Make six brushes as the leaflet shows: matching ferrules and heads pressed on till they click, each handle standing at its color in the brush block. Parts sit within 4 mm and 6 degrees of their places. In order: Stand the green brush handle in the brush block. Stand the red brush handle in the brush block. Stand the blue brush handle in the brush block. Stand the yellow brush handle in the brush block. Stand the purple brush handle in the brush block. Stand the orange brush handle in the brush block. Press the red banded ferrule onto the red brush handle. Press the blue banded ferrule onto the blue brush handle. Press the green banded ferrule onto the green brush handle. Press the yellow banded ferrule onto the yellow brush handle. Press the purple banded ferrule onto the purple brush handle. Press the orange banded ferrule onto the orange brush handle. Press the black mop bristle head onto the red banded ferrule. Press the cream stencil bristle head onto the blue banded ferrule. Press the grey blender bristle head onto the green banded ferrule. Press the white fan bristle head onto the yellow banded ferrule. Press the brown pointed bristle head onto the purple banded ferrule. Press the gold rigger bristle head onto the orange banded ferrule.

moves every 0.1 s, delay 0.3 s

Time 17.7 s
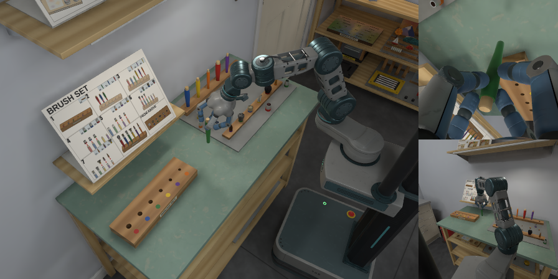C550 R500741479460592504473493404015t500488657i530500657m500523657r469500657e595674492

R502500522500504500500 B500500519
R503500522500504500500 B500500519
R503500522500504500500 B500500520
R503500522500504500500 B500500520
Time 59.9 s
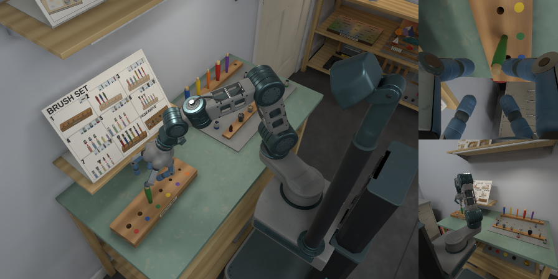C550 R450745424459591493499492400055t500463657i537500657m500537657r462500657e544669451

R530497535501511498500
R528497535502510498500
R528496536502511498500
R529496536501511498500
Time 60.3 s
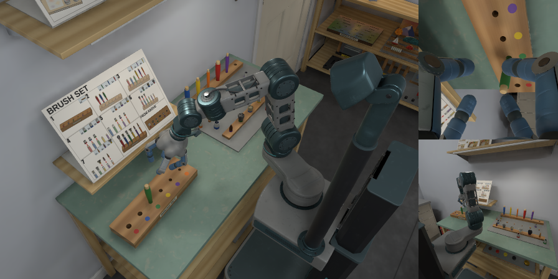C550 R462744438459591500484493401055t500463657i537500657m500537657r462500657e557667457

R529497535501511499500
R529496535501511499500
R529495535501511498500
R529496536502511498500
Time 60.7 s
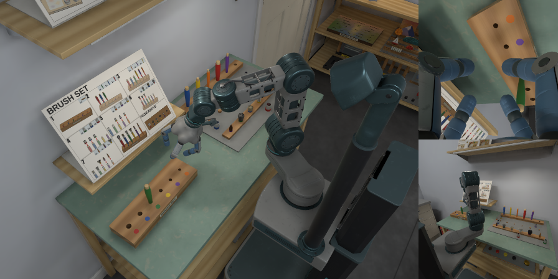C550 R474742453462592507469495405055t500463657i537500657m500537657r462500657e569666462

R530497535502510498500
R531497535501511498500
R530497535501511499500
R527497536501511499500
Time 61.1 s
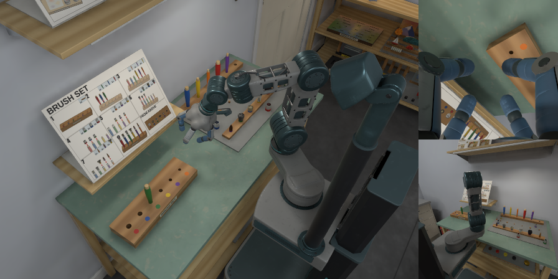C550 R486741469465592515454497411055t500463657i537500657m500537657r462500657e581667464

R524498537501511499500
R520499539501510499500e508497499
R516499541501508499500
R511500543501507499500
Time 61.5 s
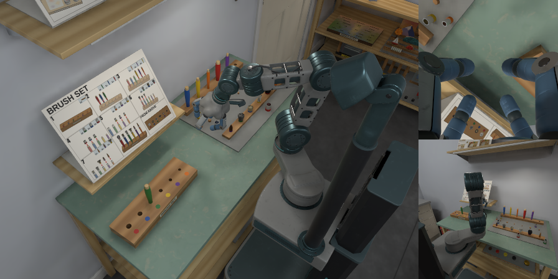C550 R499739484469593521440498420055t500463657i537500657m500537657r462500657e589668464

R506501544501508500500
R504501545500508500500
R504500546500507500500
R503501546501507500500
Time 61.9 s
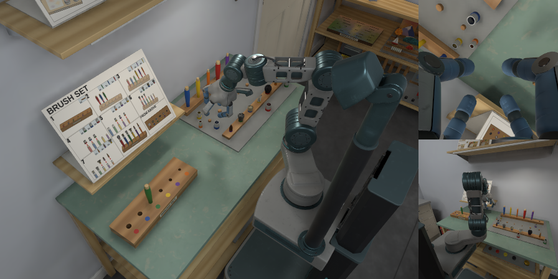C550 R505739502473593525431500427055t500463657i537500657m500537657r462500657e588666464

R503501547501508500500
R505501546501508501500
R506501546501507501500
R506500545501507500500
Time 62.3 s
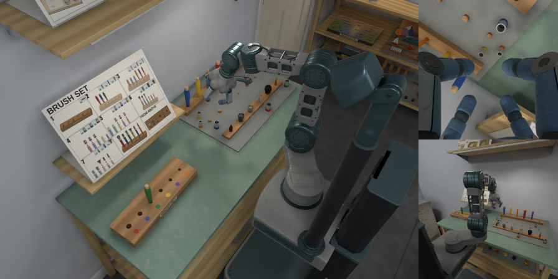C550 R506740522476593528424500436055t500463657i537500657m500537657r462500657e581666468

R504500545501508500500
R504501544501508500500
R505501544501507500500
R504501545500507500500
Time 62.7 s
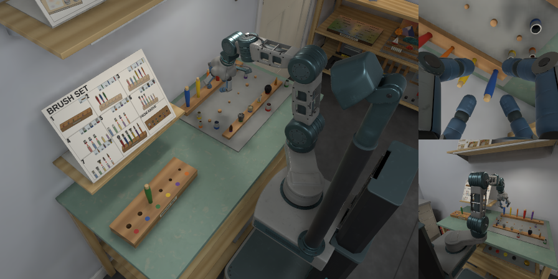C550 R508740542479593531417500444055t500463657i537500657m500537657r462500657e574668476

R504501545500507501500
R504501546501507501500
R505500546502508500500
R504501547501508500500
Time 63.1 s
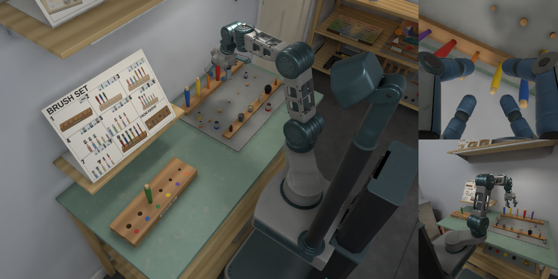C550 R510740561483593532411500454055t500463657i537500657m500537657r462500657e566673487

R502503547501507500500
R501508541501505500500
R499512533501504500500
R497514525
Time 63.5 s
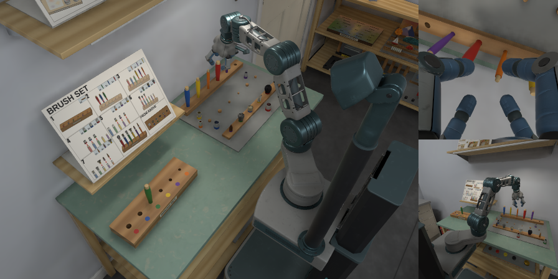C550 R512741581486593534407500464055t500463657i537500657m500537657r462500657e558682500

R496514519
R497510513
R498506508
R499503504
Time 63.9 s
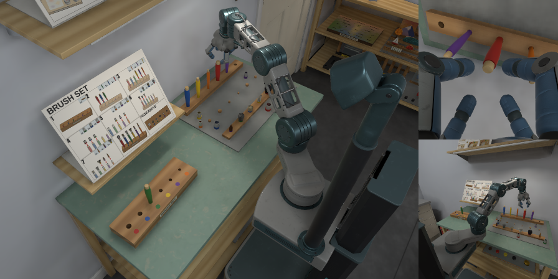C550 R512746595488593534405500468055t500463657i537500657m500537657r462500657e552691509

hold
hold
hold
R500501500
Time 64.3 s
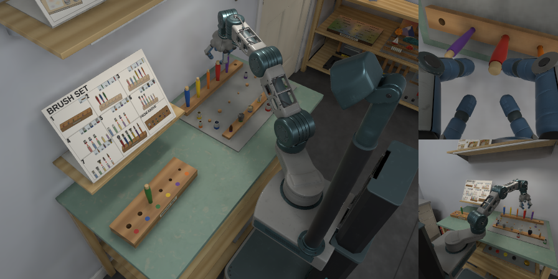C550 R511749598488593535405500468055t500463657i537500657m500537657r462500657e551694511

R500504500
R500508500
R500512500
R500516499
R500519499e505503501
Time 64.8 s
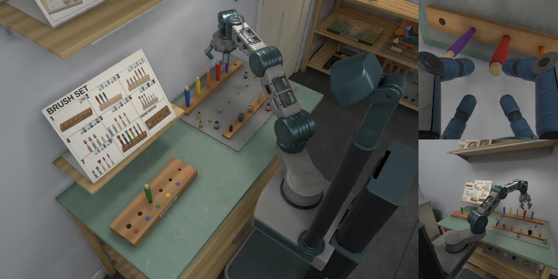C550 R511750598488593535405500468055t500463657i537500657m500537657r462500657e551694511

R500520499
R501519500
R500516500
R499512499
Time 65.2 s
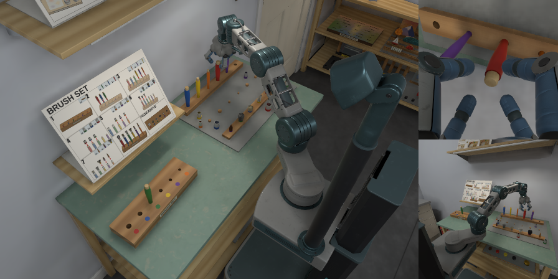C550 R511757598488593535405500468055t500463657i537500657m500537657r462500657e553695511

R500507499
R500504499
R500501500
hold
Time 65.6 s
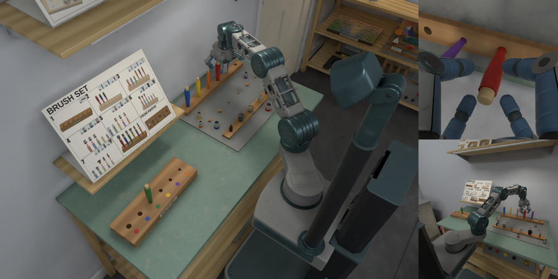C550 R511763597488593535405500468055t500463657i537500657m500537657r462500657e553695512

hold
Rt500506502m500496501
Rm500494500
Rt500506502m500494500
Rt500508501m500492499
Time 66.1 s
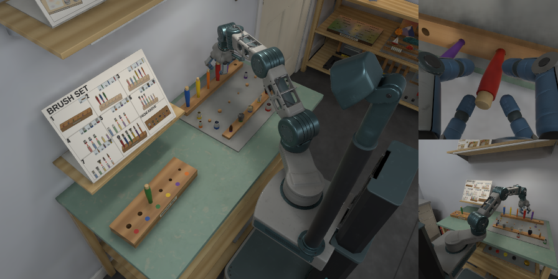C550 R511764597488593535405500468055t500463657i537500657m500537657r462500657e553695512

Rt500509500m500492499
Rt500511499m500492499
Rt500512497m500492498
Rt500513496m500492498
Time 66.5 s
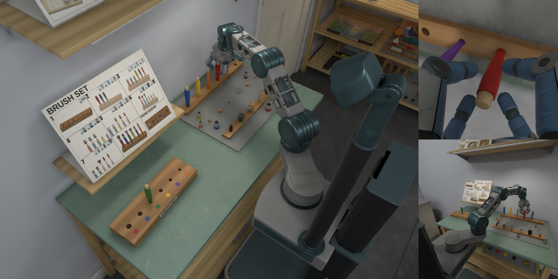C550 R511764597488593535405500468039t500472660i537500657m500530657r462500657e553695512

Rt500513496m500492498
Rt500513495m500491497
Rt500514494
hold
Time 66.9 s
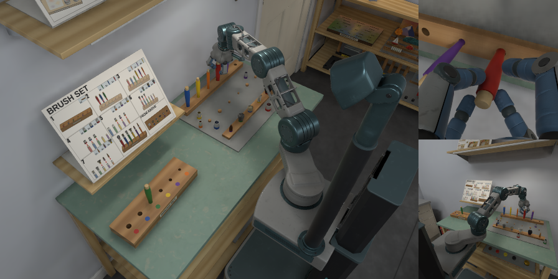C550 R511764597488593535405500468021t500484658i537500657m500524657r462500657e553695512

Rm500488495
R501496500
R500490500t500510495m500486494
R499481499
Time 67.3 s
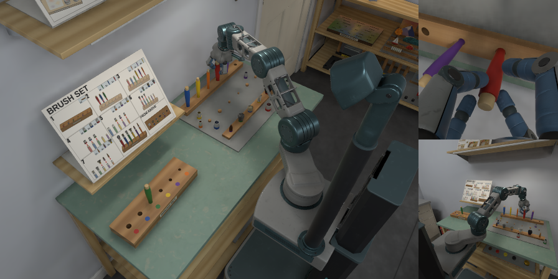C550 R511764597488593535405500468019t500488657i537500657m500526658r462500657e553695512

R499475498
R501470494500499500500
R505469487500498501500
R511475474500496501500
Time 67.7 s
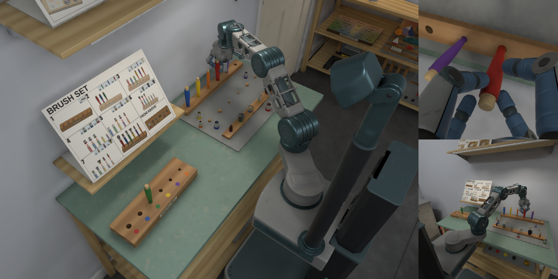C550 R511758597488593535405500468019t500489657i537500657m500527658r462500657e553694511

R516482464500495501500
R518485459499495502500
R518486457499494502500
R514489456499493502500e533479468
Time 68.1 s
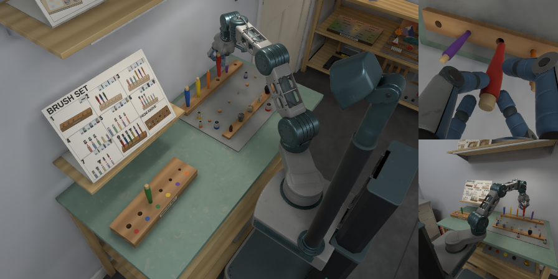C550 R514747589485592535407499464019t500489657i537500657m500527658r462500657e561683502

R507492455499493501500
R500496455499492500500
R493499454499491500500
R491501453498491500500
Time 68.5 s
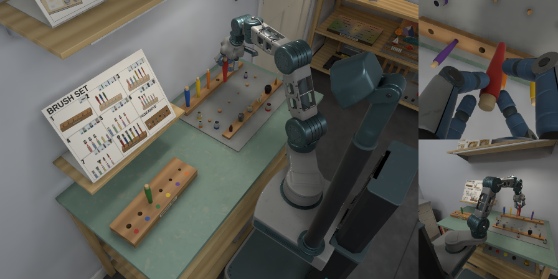C550 R520741571480592534410497456019t500489657i537500657m500527658r462500657e574673488

R492500453499492500500
R492500453499492499500
R491499452499491499500
R491499452499491500500
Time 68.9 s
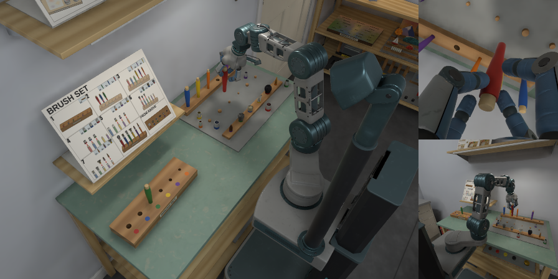C550 R518741551475592531416496445019t500489657i537500657m500527658r462500657e581668476

R491499453499492500500
R492500454499492500500
R491501454499491500500
R491501454499491500500
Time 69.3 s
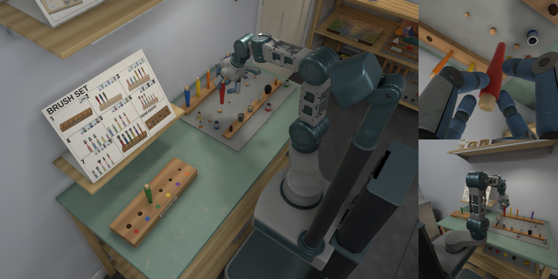C550 R515741531472592528424496435019t500489657i537500657m500527658r462500657e588666466

R491501454499492499500e514500496
R491500455499492499500
R492499455499491500500
R490500454499491500500
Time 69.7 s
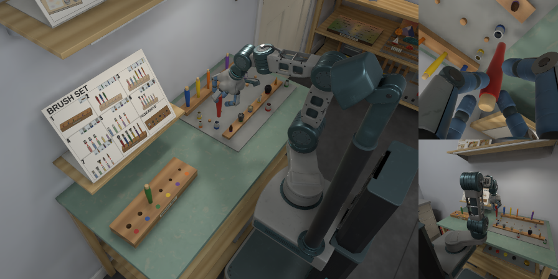C550 R511741511469592524432496427019t500489657i537500657m500527658r462500657e594667462

R487500454500491500500
R483500456500491500500
R480500458499490500500
R477501458499489499500
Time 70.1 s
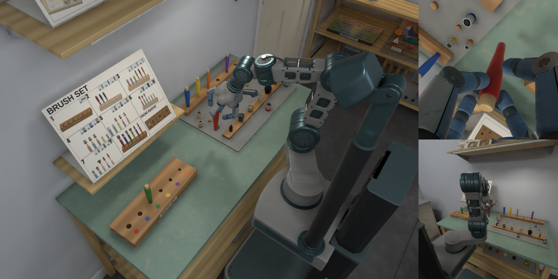C550 R507741491466592520442496419019t500489657i537500657m500527658r462500657e598668463

R476501458500490500500
R476500459500490500500
R478500459499490500500
R478500459499489500500
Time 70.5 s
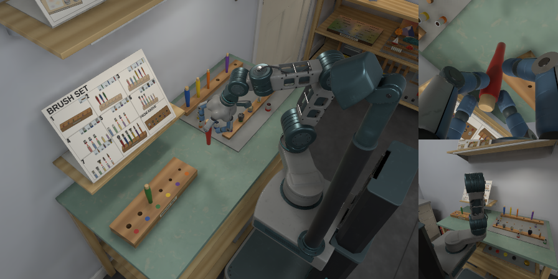C550 R498741473464592515455497411019t500489657i537500657m500527658r462500657e591667466

R477499460500489500500
R477498460500490501500
R477499459499490501500
R478500459499490500500
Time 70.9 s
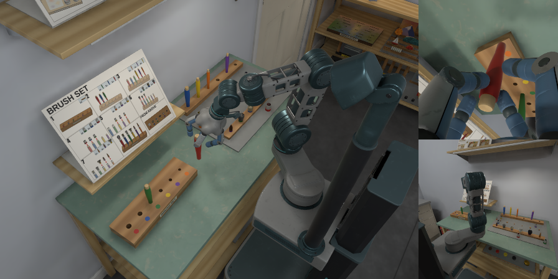C550 R489741455463592509469496405019t500489657i537500657m500527658r462500657e580667465

R477500458500490500500
R476499458500489501500
R475497459500489501500
R475498459500490500500
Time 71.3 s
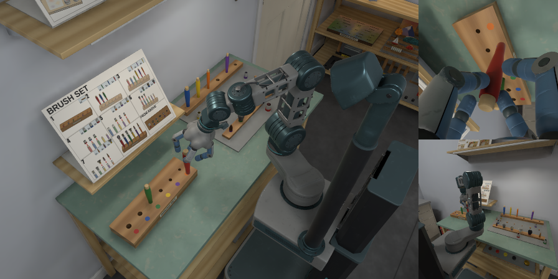C550 R479741437462592503483496402018t500489657i537500657m500527658r462500657e567666461

R476500459499490500500
R476501460499490501500
R474501463500490501500
R468501469500492501500
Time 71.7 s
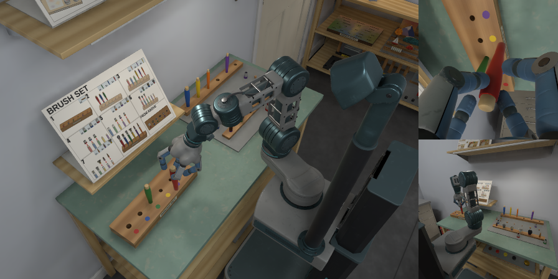C550 R469740419462593497498496400018t500489657i537500657m500527658r462500657e554667453

R462501477499495501500
R458501483499496501500
R456501486500496501500
R455501486500496500500e461517482
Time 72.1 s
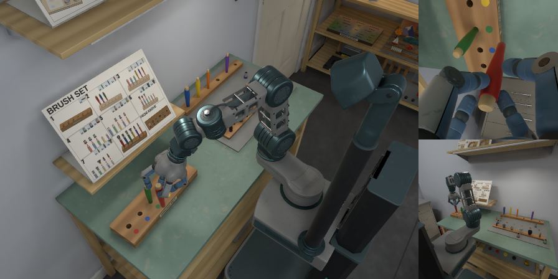C550 R456741404462592492511496401018t500489657i537500657m500527658r462500657e540669443

R456502487500497501500
R466509491499498501500
R477516492499498501500
R488521496
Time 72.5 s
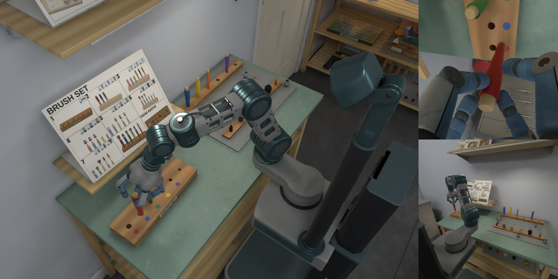C550 R437741397464593490517496402018t500489657i537500657m500527658r462500657e524676434

R495522499
R499517501
R500511501
hold
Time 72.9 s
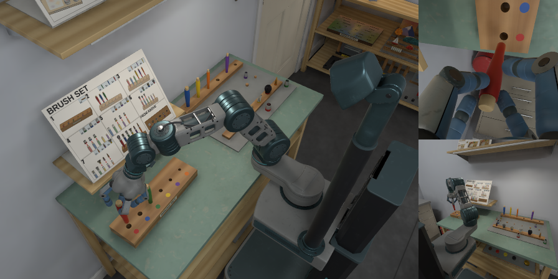C550 R429749394464592489519496402018t500489657i537500657m500527658r462500657e517680432

R500501500
hold
hold
R501500501
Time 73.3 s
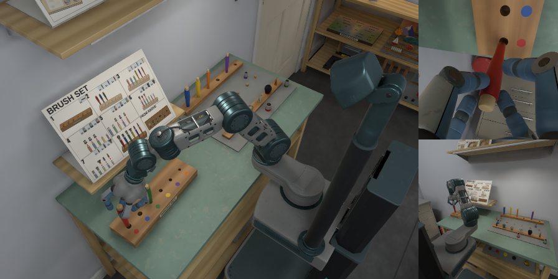C550 R428753394463592489519495402018t500489657i537500657m500527658r462500657e517680432

R501502501
R502503502499500500500
R502504502
R501503502499500500500
R501502501
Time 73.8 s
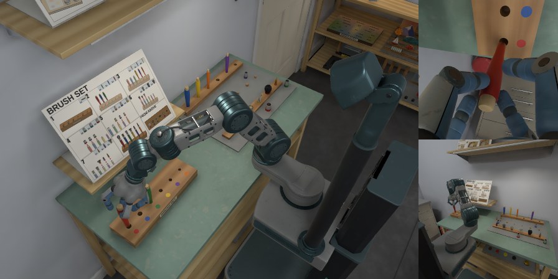C550 R429754395463592488519495402018t500489657i537500657m500527658r462500657e517680432

hold
R500500501499500500500
hold
hold
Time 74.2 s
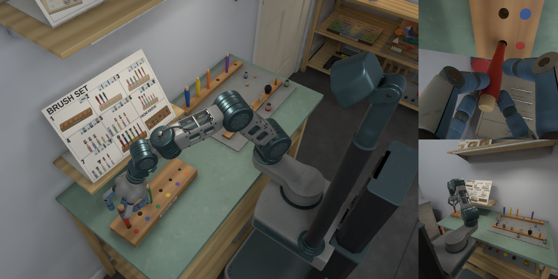C550 R429755395463592487519494402018t500489657i537500657m500527658r462500657e517680433

hold
hold
R501500499
R501501499
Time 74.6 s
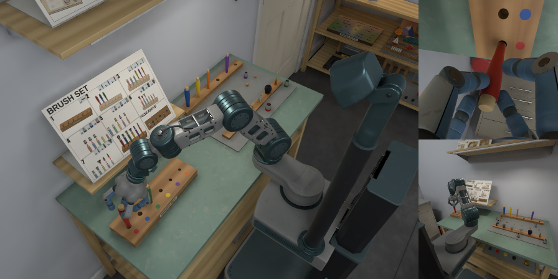C550 R429755395463592487519493402018t500489657i537500657m500527658r462500657e517680433

R501502500
R500503500
R500504500
R500505500
R501507500
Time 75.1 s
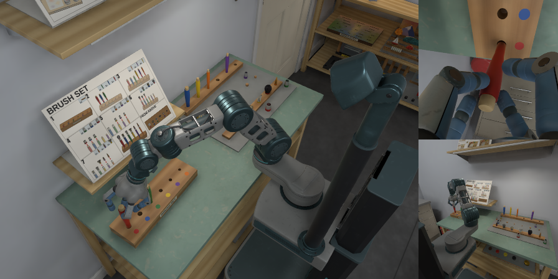C550 R429756395463592487519493402018t500489657i537500657m500527658r462500657e517680433

R500508500
R500508500
R500508500
R501508500
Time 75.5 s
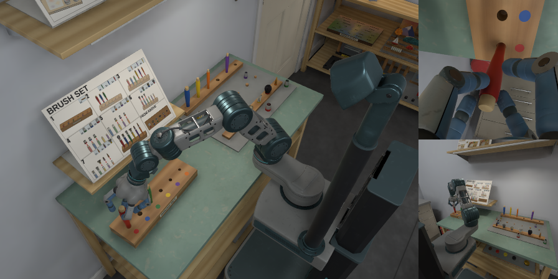C550 R429759395463592487519493402018t500489657i537500657m500527658r462500657e517681433

R501507500
R500505500
R500504500
hold
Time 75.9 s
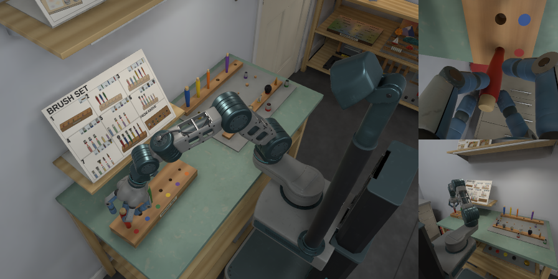C550 R429762395463592487519493402018t500489657i537500657m500527658r462500657e516682433

hold
Rt500507497m500489496
Rt500502499m500496499
Rt500499500i501500500m500501500r499500500
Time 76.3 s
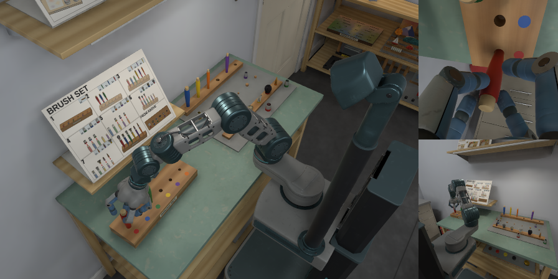C550 R429763395463592487519493402018t500489657i537500657m500527658r462500657e516682433

Rt500497500i504500500m500503500r496500500
R500499500t500495500i506500500m500505500r494500500
R500495500t500472500i513500500m500514499r487500500
R500490500t500477500i508500500m500509499r492500500
R500485500t500482500i502500500m500505499r498500500
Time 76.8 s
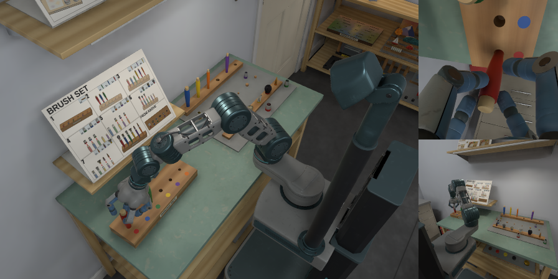C550 R429763395463592487519493402024t500486657i540500657m500530658r460500658e516682433

R500479499t500495500i495500500m500499500r505500500
R500476499i491500500m500499500r509500500
R500476500i491500500m500499500r509500500
R500478501
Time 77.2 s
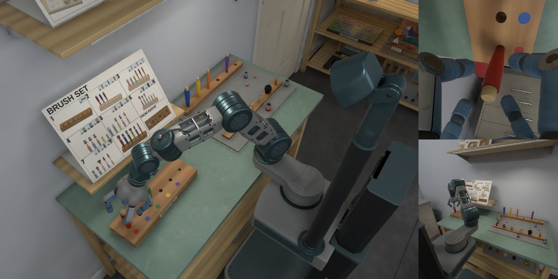C550 R429757395463592487519493402056t500463657i546500658m500538658r454500658e517680433

R500481500
R500485500
R499490501
R499494501
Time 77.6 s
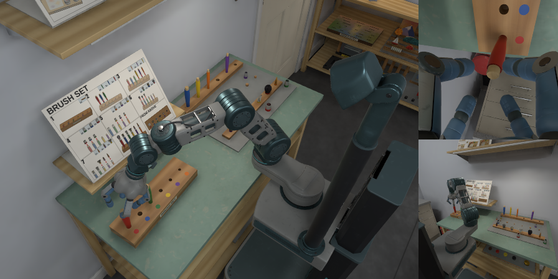C550 R430747395463592487519493402056t500463657i538500657m500538658r462500658e519678433

R500497500
hold
hold
hold
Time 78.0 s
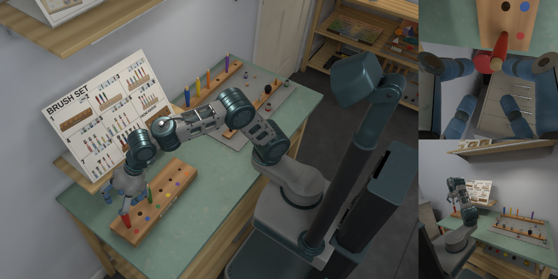C550 R429744395463592487519493402056t500463657i537500657m500538658r463500658e519678433

R503500503500501500500
R506500507500502500500
R511499513500504499500
R515499520501505499500
R522498526501507499500
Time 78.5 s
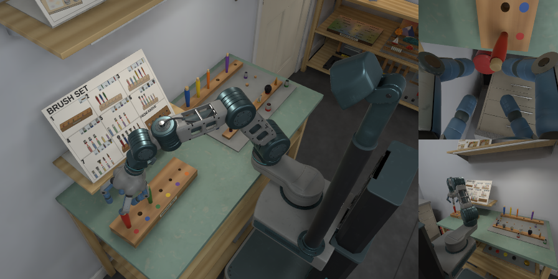C550 R430744396463592487518493402056t500463657i537500657m500538658r463500658e520677434

R528497532501508499500
R529497534501509499500
R528498534501509499500
R529498534501509499500
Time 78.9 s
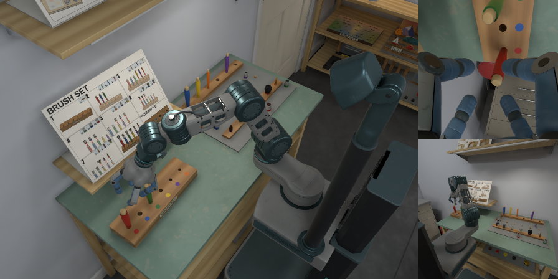C550 R439744407463592492508494400056t500463657i537500657m500538658r463500658e529673440

R530497535501509499500
R531496536501509499500
R530496535500509498500
R529497535500509498500
